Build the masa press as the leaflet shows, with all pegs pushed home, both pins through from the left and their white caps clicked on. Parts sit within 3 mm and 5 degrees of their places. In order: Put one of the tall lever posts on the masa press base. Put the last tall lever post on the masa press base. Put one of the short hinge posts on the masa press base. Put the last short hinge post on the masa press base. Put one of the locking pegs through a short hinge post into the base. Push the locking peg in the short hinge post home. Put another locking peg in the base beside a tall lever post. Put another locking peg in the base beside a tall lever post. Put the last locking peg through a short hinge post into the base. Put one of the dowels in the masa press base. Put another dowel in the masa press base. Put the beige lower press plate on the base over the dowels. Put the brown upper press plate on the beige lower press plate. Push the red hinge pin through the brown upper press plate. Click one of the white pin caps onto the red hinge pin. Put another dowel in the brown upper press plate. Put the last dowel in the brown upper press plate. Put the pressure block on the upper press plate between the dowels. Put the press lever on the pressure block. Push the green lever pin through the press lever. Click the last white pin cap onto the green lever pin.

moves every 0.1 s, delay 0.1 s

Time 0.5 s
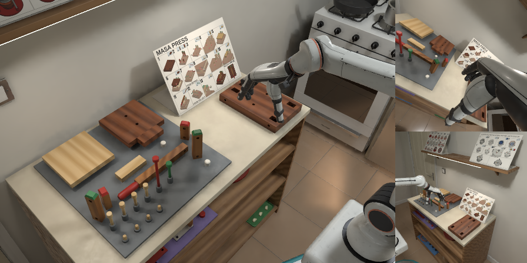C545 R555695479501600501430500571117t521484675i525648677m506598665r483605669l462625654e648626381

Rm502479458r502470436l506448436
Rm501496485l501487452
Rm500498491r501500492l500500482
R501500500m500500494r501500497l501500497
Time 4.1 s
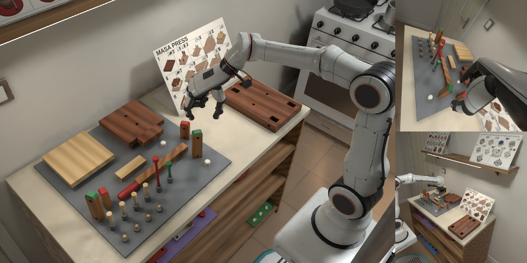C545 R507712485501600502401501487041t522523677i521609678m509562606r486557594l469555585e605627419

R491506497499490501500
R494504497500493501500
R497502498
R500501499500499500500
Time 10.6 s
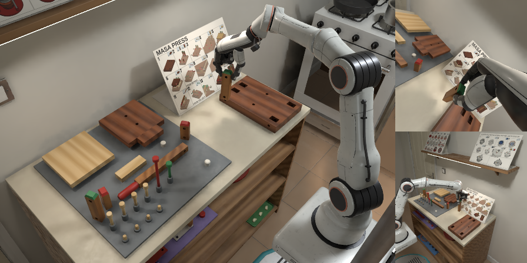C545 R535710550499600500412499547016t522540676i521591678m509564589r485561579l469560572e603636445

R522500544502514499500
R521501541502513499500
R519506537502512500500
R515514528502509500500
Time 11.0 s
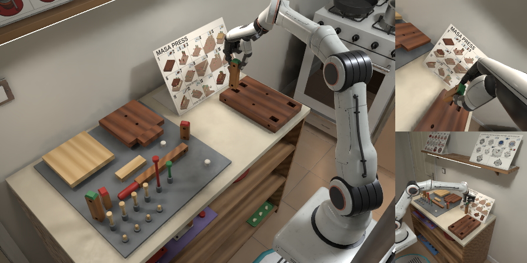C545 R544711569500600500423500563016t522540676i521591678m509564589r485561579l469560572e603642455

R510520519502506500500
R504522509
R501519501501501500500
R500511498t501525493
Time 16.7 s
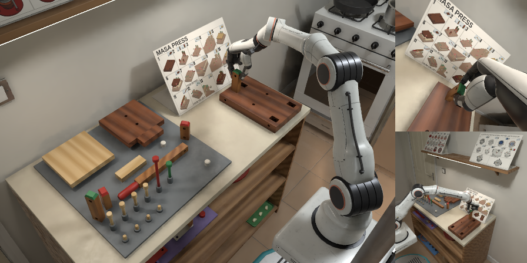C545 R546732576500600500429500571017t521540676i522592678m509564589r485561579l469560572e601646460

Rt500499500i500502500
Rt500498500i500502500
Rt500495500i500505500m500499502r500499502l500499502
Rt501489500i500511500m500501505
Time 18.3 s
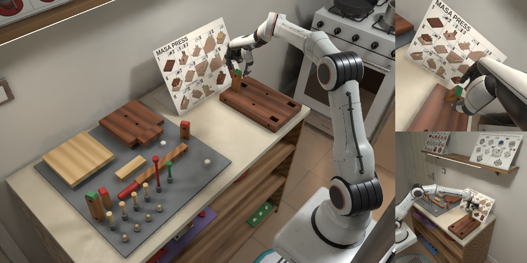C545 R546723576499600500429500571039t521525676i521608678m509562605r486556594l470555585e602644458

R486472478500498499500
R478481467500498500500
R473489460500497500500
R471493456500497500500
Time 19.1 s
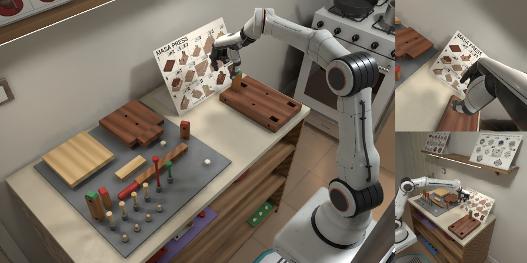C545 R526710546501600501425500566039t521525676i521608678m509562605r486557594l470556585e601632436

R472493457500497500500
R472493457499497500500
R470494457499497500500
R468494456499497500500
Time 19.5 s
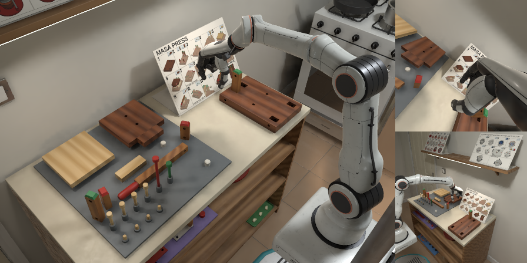C545 R513708528501600501422500563039t521525676i521608678m509562605r486557594l470556585e601629427

R468493457500497500500
R470492458500497500500
R471492456499497500500
R470494456499496500500
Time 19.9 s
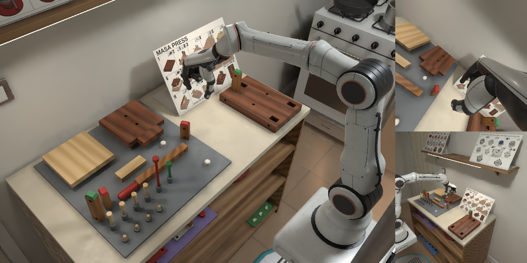C545 R500705509502600502420500560039t521525676i521608678m509562605r486557594l470556585e601628420

R468496458
R467499461499497501500
R466501461499496501500
R466501462500496501500
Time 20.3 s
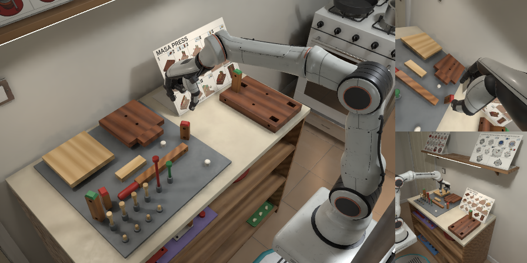C545 R485704491502600501417501556039t521525676i521608678m509562605r486557594l470556585e598628418

R465499462500497501500
R463498462499497501500
R462499462499497500500
R465499463500497501500
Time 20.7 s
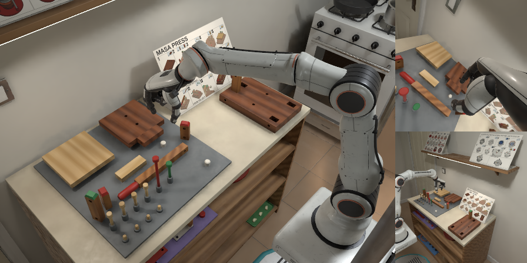C545 R469704475502600501415501552039t521525676i521608678m509562605r486557594l470556585e591630417

R466499461500497501500
R467500461499497501500
R466501462499497501500
R465500462500497501500
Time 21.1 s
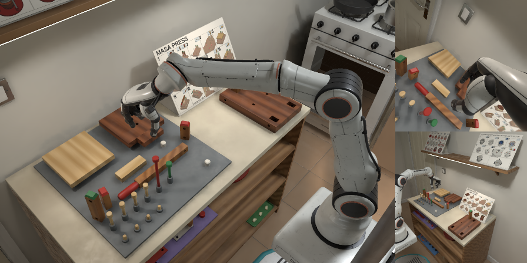C545 R453705458502600501412501548039t521525676i521608678m509562605r486557594l470556585e581633416

R467500463500497501500
R469501462500497501500
R470504460499497501500
R472507460499497501500
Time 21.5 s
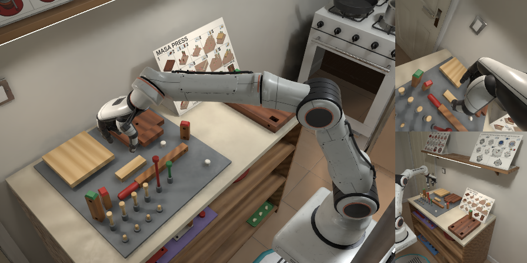C545 R439706441502600502410501544039t521525676i521608678m509562605r486557594l470556585e570639413

R473509459500497501500
R474511459500498501500
R475512460500498502500
R479519466500498501500
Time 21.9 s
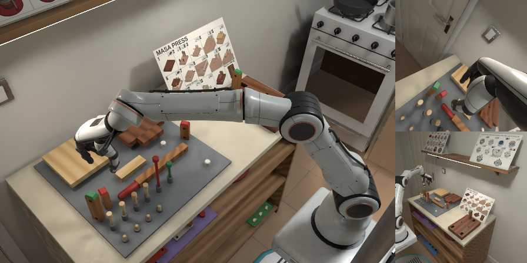C545 R426710423502600502409501541039t521525676i521608678m509562605r486557594l470556585e560646407

R484526474499498501500
R491535485
R497539493
R501533498
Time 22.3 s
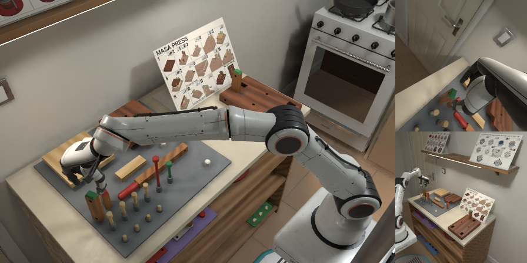C545 R420724413502600501408501539039t521525676i521608678m509562605r486557594l470556585e554651405

R501522500
R502511500
hold
hold
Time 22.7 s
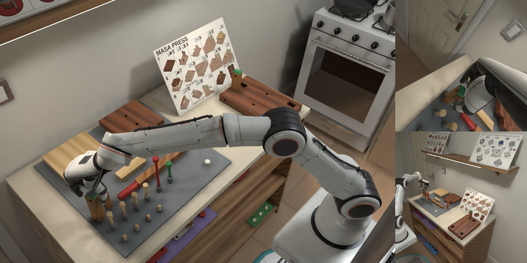C545 R420732413501600501408501539039t521525676i521608678m509562605r486557594l470556585e554651405

R501498501
R501499501t500503500i500497500
R503498501t500506500i500495500
R506497501500500501500i500495500
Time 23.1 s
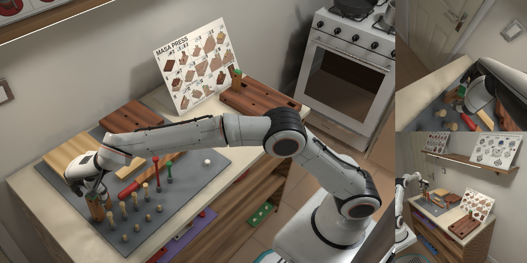C545 R420732413501600501408501539037t522526676i521606678m509562605r486557594l470556585e554651405

Rt499500500i499500500
Rt500506499i500494499m500500499r500500499l500500499
Rt500501500i500498500m499500500r500501500l500499500
Rt501505499i501495499m499500499l500500499
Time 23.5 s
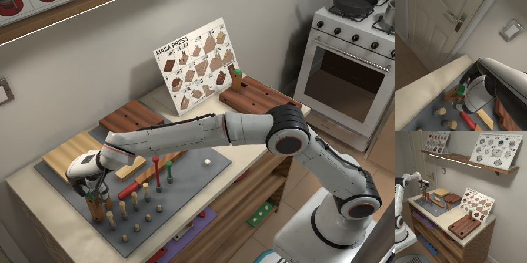C545 R421732413500600501408500539029t521532676i521601678m509562605r486557593l470556584e555650405

Rt501512498i501488498m500500496r500501496l500501497
Rt500501500i500499500m500500501r500499500l500501500
R502498500t500505500i500495500m500500499r500500498l500500499
R503498501t499492502i499507502m500500503r500500503l500500502
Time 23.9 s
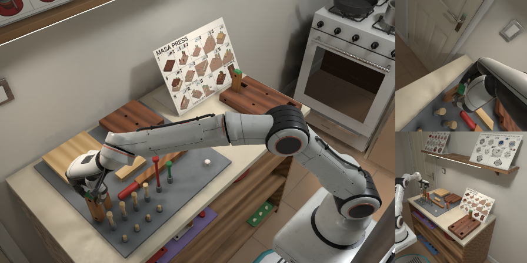C545 R421732413500600501408500539020t522537675i522596677m509562604r486557592l470556583e555650405

Rt500495501i499505501r500500502l501499501
hold
Ri500501500
hold
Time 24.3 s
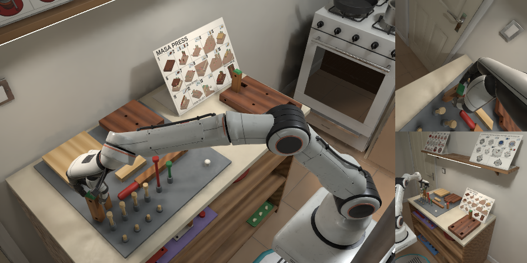C545 R421732414500600501408500539028t521532677i522601678m509562605r486557594l470555584e556650405

Rt500506500i500494500
Rt500505500
Rt500505500i500494500
Rt500504500i500494500
Ri500494500
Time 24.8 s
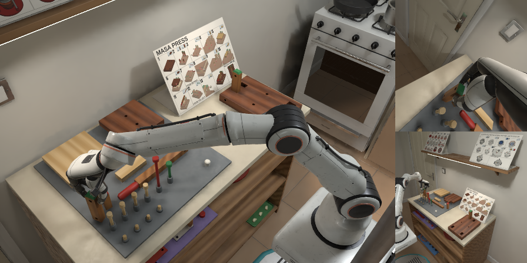C545 R421732414500600501408500539019t522538677i522594679m509562605r486557594l470555584e556650405

Rt499500500i500493500
Rt500508498i501491497m500500499r500500498l500501499
Rt501518495i502483494m500499495r500500496l500501497
Rt503527492i504477492r500500496l501500496
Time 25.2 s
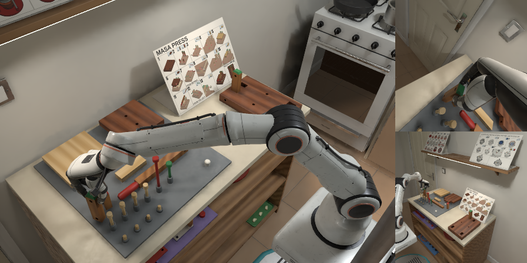C545 R421732414500600501408500539016t521538676i522591678m509562604r486557592l470556583e556650405

Rm500500495r500500496l501501496
Rm500500495r500500496l501501496
Ri502476492r500500496l501501497
Rm500500496r500501496l500501497
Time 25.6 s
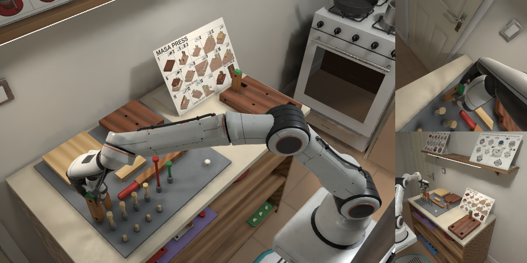C545 R421732414500600501408500539015t522540676i522591678m509562597r486557587l470557578e556650405

Ri503476492m500500496r500501496l500501497
hold
Rm500500496r499501496l500501497
hold
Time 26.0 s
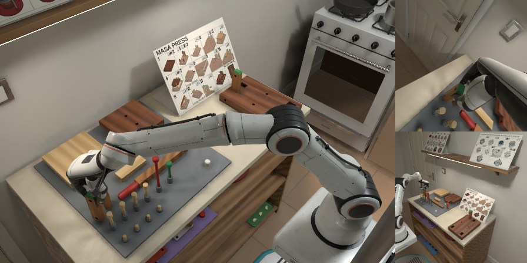C545 R421732414500600501408500539015t522540676i521591678m509562593r486558582l470558575e556650405

R502494500m500501497r499502498l500501498
R502485500
R501473500m500502498r500502499
R501462500
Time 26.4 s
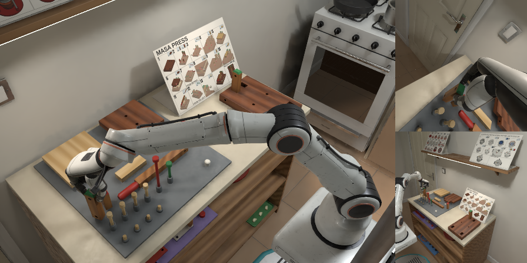C545 R421726414500600501408500539016t522540676i521591678m509563589r486560580l469559573e556649405

R501453501
R501448502
R506452507
R513463515500501499500
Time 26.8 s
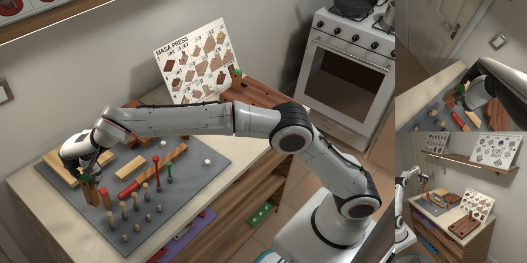C545 R422706415500600501408500539016t522540676i521591678m509564589r486560580l469559573e558648406

R521475526500502500500
R528487536500503500500
R532493541500504500500
R532496542500504499500
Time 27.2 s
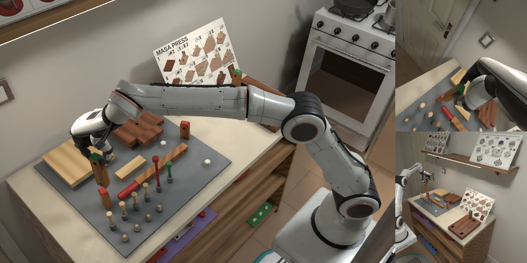C545 R432699429500600501410499543016t522540676i521591678m509564589r486560580l469559573e567640410

R533497542500503499500
R534497542500503499500
R537497542501503500500
R539498539501503500500
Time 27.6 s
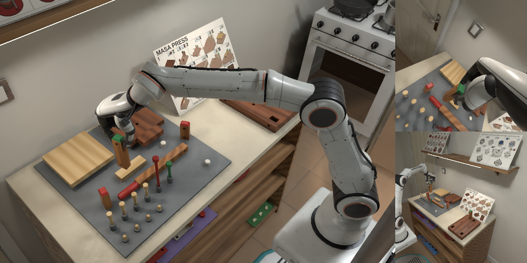C545 R446699447500600501412499547016t522540676i521591678m509564589r486560580l469559573e579634414

R540498535500503499500
R542499535500503499500
R542499535500503499500
R540499535501503499500
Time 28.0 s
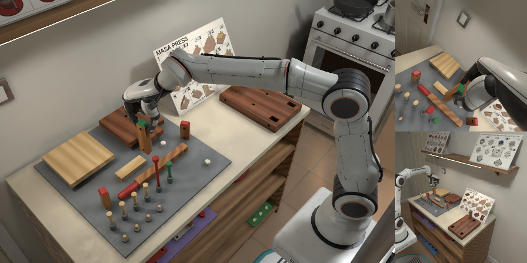C545 R463699463500600501414500551016t522540676i521591678m509564589r486560580l469559573e591629415

R540499536501503499500
R541499536500503499500
R541499536500503499500
R541500536500503499500
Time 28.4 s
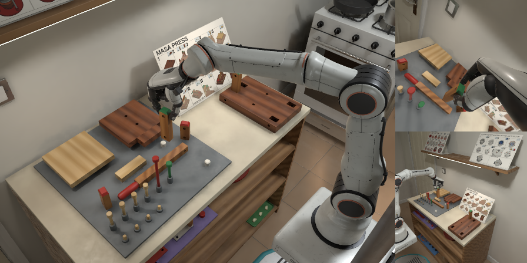C545 R480699478500600501416500555016t522540676i521591678m509564589r486560580l469559573e601627414

R542500536500503499500
R541499535501503499500
R541499534501503499500
R542499534500503500500
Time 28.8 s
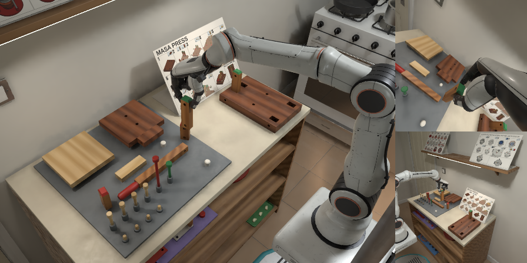C545 R498699494500600501419500558016t522540676i521591678m509564589r486560580l469559573e607626413

R541501535500503500500
R538502536
R537504538501502499500
R537505538500503499500
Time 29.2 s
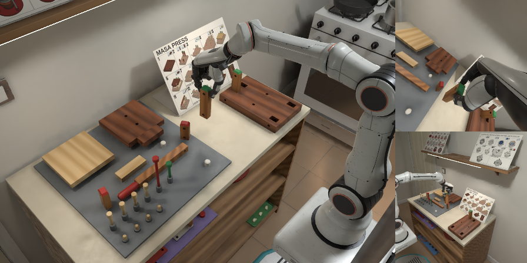C545 R514700510500600501421499561016t522540676i521591678m509564589r486560580l469559573e609626415

R538504538
R537504538501502499500
R538504540501502499500
R539504539500502500500
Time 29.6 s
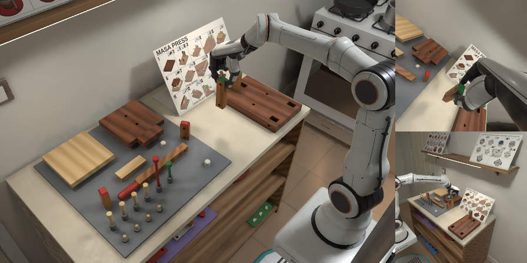C545 R530703527500600501422500563016t522540676i521591678m509564589r486560580l469559573e609627421

R539505538500502500500
R538505539501502499500
R536506540501502499500
R536507539501503500500
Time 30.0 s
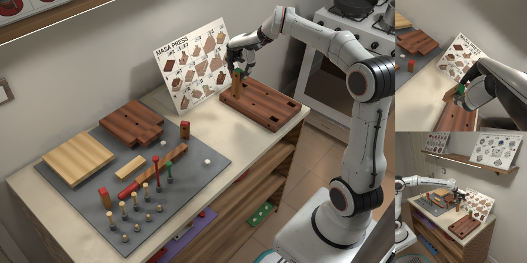C545 R546705544500600500424500565016t522540676i521591678m509564589r486560580l469559573e608629430

R535508537
R535507537501502500500
R533507538500502499500
R527507539
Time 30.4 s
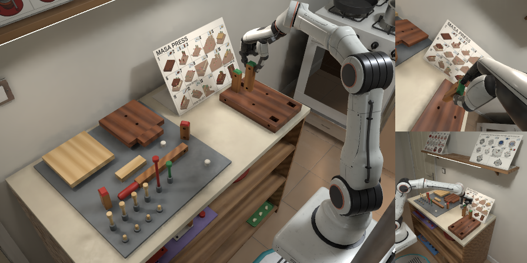C545 R561709561500600500426500567016t522540676i521591678m509564589r486560580l469559573e609634443

R515509541501501500500
R498511543
R487514540
R482518534t501524493r499501499
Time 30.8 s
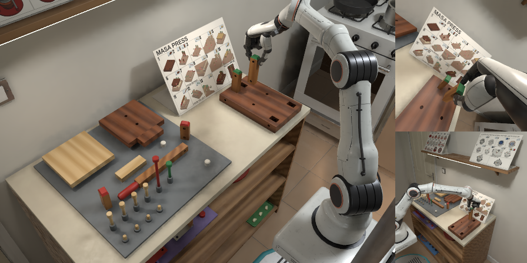C545 R562714579500600499426501568016t522540676i521591678m509564589r486560580l469559573e608645460

R485519524502501500500
R488518513
R493511504
R496504500
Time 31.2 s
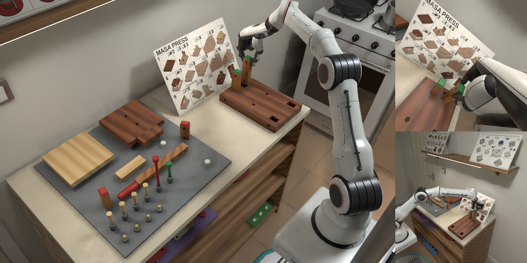C545 R557722587501600500427501568016t521540676i521591678m509564589r485561580l469559572e605652468

R499499499
hold
hold
hold
hold
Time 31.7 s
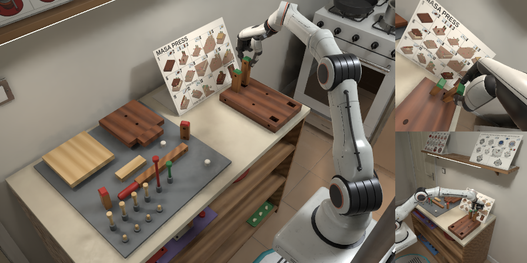C545 R557722587500600501427500568016t521540676i521591678m509564589r485561580l469559572e605652467

R499499497
hold
R499498498
hold
hold
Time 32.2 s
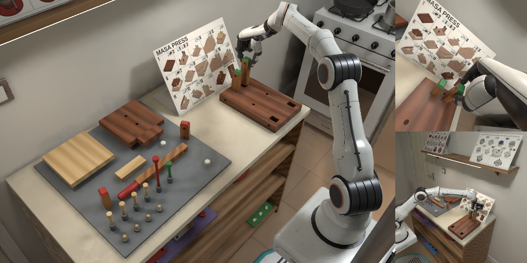C545 R557722587500600501427500568016t521540676i521591678m509564589r485561580l469559572e605651467

R500501498499502500500
R499502499499503501500
R499502499
R500502499
